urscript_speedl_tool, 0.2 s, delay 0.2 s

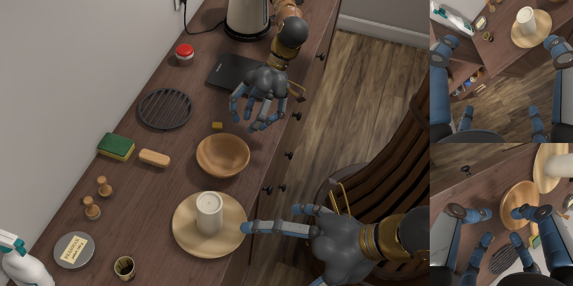R 100 1051 897, -37 85 -38, -92 -38 7, 58, tips 0 -39 179, 38 0 179, 0 39 179, -38 0 179. L 139 859 389, -64 74 20, 30 0 95, 195, tips 0 110 179, 110 0 179, 0 -110 179, -110 0 179. Camera 1981, 0 79 61, 100 0 0

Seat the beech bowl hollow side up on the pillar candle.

speedl(in_tool([-0.001, -0.001, -0.002, 0.00, 0.00, 0.00]), a=5) # right
rq_move(179) # right
set_thumb([0.000, 0.000, 0.000]) # right
set_index([0.000, 0.000, 0.000]) # right
set_middle([0.000, 0.000, 0.000]) # right
set_ring([0.000, 0.000, 0.000]) # right
speedl(in_tool([0.001, 0.000, 0.001, 0.00, 0.00, 0.00]), a=5) # left
rq_move(0) # left
set_thumb([0.000, 0.000, 0.000]) # left
set_index([0.000, 0.000, 0.000]) # left
set_middle([0.000, 0.000, 0.000]) # left
set_ring([0.000, 0.000, 0.000]) # left
